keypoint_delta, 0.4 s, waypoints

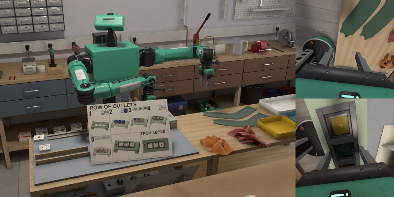R 7 829 1755, 0 100 -1, 34 -1 -94, 80. L 373 730 1953, -1 100 -1, 33 -1 -94, 64. Base. Camera 942, 0 39 92, 100 0 0

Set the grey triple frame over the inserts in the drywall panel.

R499500499502500490496500508 L500500500 B500500500
